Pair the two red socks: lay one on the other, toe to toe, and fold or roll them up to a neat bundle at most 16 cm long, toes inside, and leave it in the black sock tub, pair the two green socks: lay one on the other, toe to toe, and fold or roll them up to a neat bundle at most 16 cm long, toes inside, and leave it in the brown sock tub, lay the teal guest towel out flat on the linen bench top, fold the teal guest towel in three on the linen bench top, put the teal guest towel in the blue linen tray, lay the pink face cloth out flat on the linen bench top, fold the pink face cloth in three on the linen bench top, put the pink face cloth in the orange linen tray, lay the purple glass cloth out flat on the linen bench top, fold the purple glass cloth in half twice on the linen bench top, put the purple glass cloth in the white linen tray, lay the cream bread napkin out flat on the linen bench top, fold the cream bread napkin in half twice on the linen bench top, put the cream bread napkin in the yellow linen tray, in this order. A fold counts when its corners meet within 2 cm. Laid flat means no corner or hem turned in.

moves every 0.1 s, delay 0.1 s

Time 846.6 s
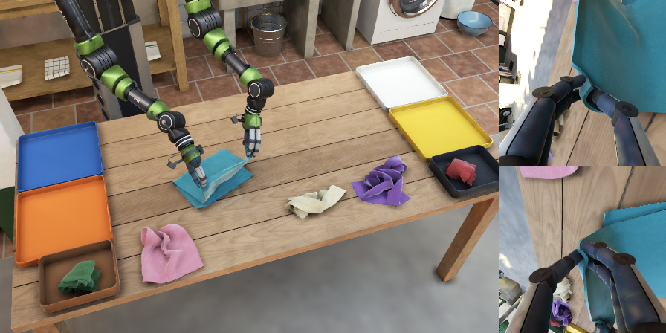C548 R451812514527593474450537578000t500493647i512505647m488505648e360741593 L493812550497564423454568558000t500508647i512496648m488494648e449735646

hold
hold
hold
hold
R499498499 L501498499
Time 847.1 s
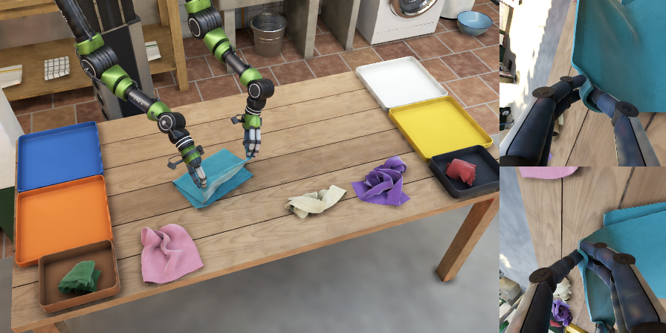C548 R451812514527593474450537578000t500493647i512505647m488505648e361741592 L493812550497564423454567558000t500508647i512496648m488494648e450734645

R500498498 L502498496
R501496496 L504497493499499499500
R503496495 L506496491499499498500
R503496494 L507495490499499498500
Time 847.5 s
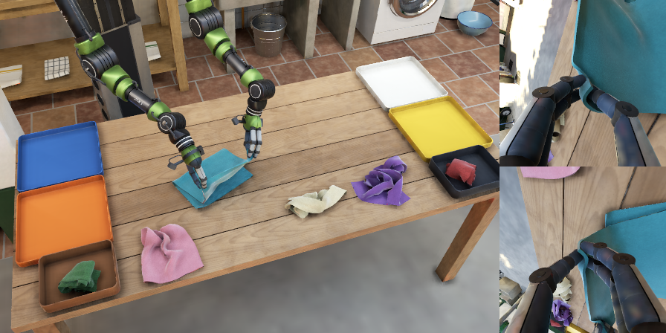C548 R451812513527593474450537578000t500493647i512505647m488505648e361741592 L494812548498564423454568557000t500508647i512496648m488494648e451733644

R503496494 L507495489499499498500
R503496494 L508495488499499498500
R504495494 L507496489499499498500
R503495495 L507495489499499498500
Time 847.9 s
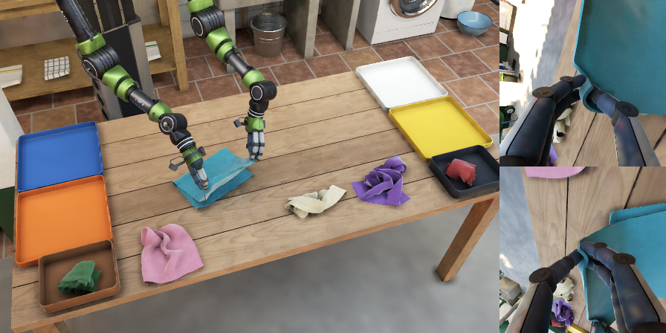C548 R453811510527593474450537578000t500493647i512505647m488505648e363739590 L497811545500563422455569556000t500508647i512496648m488494648e453731640

R503496495 L507495490499499498500
R502497496 L505496492
R501497497 L504497494
L502498497500500499500
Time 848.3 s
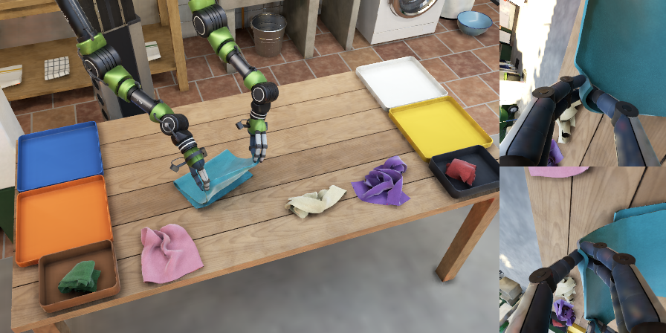C548 R454810509527593474450537578000t500493647i512505647m488505648e364738588 L499810541502562422456571555000t500508647i512496648m488494648e455728637

hold
hold
hold
hold
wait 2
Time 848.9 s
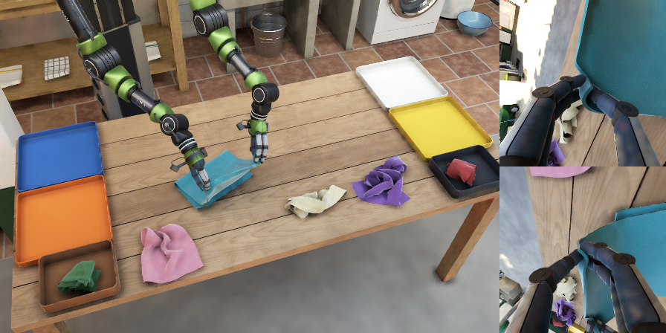C548 R454810508527593474450537578000t500493647i512505647m488505648e365738588 L500809540502562422457571555000t500508647i512496648m488494648e456726636

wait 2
R498498498 L498498500
R498498496 L498498498500499499500
R498499494 L498498494
R498499492 L498498492501499499500
R497499490 L498498490501499499500
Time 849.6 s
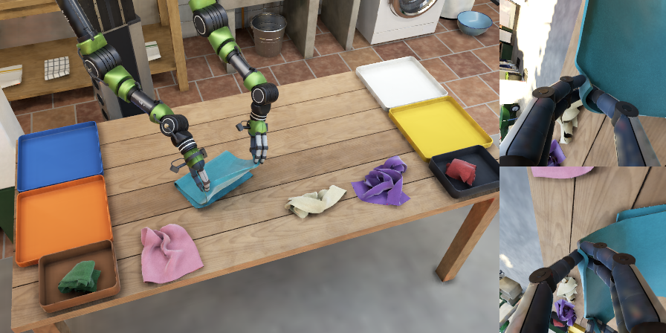C548 R454809507528593474450537578000t500493647i512505647m488505648e365738587 L500809539503562422457571555000t500508647i512496648m488494648e456726635

R497499490 L498498490501498499500
R498499491 L499499492
R499498494 L499498495
hold
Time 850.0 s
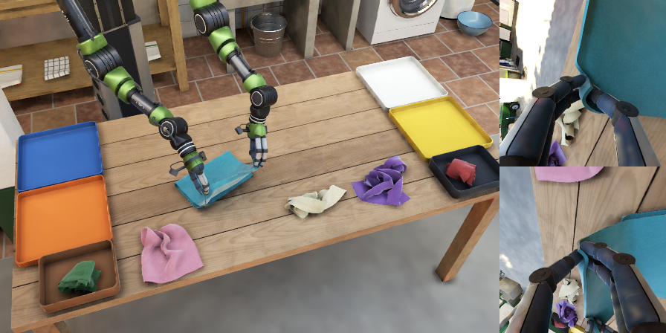C548 R454810504527593474450537578000t500493647i512505647m488505648e366737585 L500809535505563422456571555000t500508647i512496648m488494648e457722631

hold
L499498501500500499500
hold
R498499500
hold
